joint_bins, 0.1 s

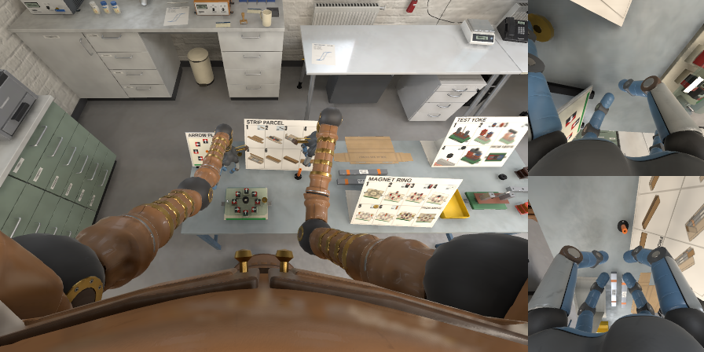R joints -42 18 51 96 -14 -107 32, 626 -237 236, 0 0 -100, 71 -71 0, 46, tips 0 -32 179, 32 0 179, 0 33 179, -32 0 179. L joints -6 30 3 41 -5 -81 72, 677 204 41, -16 7 -98, -40 -92 0, 20, tips 0 20 179, 146 0 157, 0 -19 179, -146 0 158. Torso joints 742. Base. Head 0 63. Camera 101 0 1105, 45 0 -89, 0 -100 0

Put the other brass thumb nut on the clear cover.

128 128 128 128 128 128 128 59 128 128 128 128 128 128 128 128 128 128 128 128 128 130 128 125 129 130 128 26 128 128 128 128 128 128 128 128 128 128 128 128 128 128 128 128 128 128
